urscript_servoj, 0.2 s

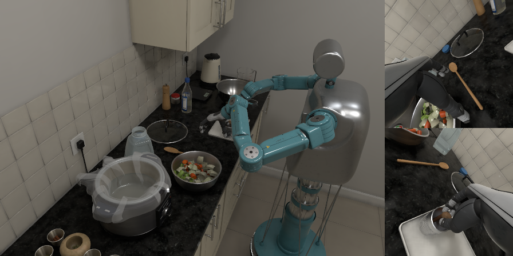R joints 68 34 -71 109 -133 72 -138, 491 -70 1014, 0 0 -100, 87 50 0, 13, tips 15 32 124, 22 60 125, 4 61 125. L joints 69 42 -57 116 45 -94 59, 505 180 1091, 0 0 -100, -100 0 0, 96, tips 15 12 123, 21 -106 124, 4 -106 125. Torso joints 379. Base. Camera 137 1398 1947, 31 -78 -55, -92 -39 3
servoj([1.1935, 0.5917, -1.2471, 1.9081, -2.3266, 1.2495, -2.4046]) # right
rq_move(219) # right
set_thumb([0.015, 0.032, 0.124]) # right
set_index([0.022, 0.060, 0.125]) # right
set_middle([0.004, 0.061, 0.125]) # right
servoj([1.2042, 0.7291, -0.9971, 2.0240, 0.7918, -1.6411, 1.0294]) # left
rq_move(0) # left
set_thumb([0.015, 0.012, 0.123]) # left
set_index([0.021, -0.106, 0.124]) # left
set_middle([0.004, -0.106, 0.125]) # left
set_torso([0.379])
set_base([0.000, 0.000, 0.0000])

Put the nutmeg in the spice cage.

servoj([1.1805, 0.5914, -1.2541, 1.9020, -2.3424, 1.2349, -2.4035]) # right
rq_move(255) # right
set_thumb([0.016, 0.038, 0.122]) # right
set_index([0.021, 0.056, 0.124]) # right
set_middle([0.004, 0.059, 0.124]) # right
